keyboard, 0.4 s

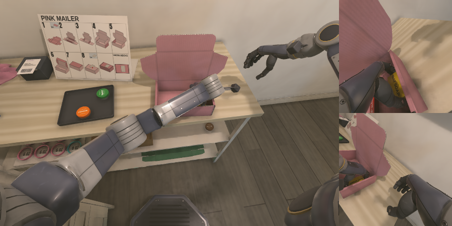R 335 416 492, -21 98 -1, -45 -9 89, 51, tips 15 14 124, 21 80 125, 4 80 125, -13 81 122, -28 83 109. L 144 574 467, 0 100 0, 5 0 -100, 73, tips 15 0 124, 23 -89 126, 6 -89 126, -10 -43 56, -22 -42 51. Base. Head 0 55. Camera 595, 0 82 57, 100 0 0

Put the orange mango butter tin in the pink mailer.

L> f1 z13 thumb 0 4 0 index 0 -8 0 middle 0 -8 0 ring 0 0 3 little 0 1 3
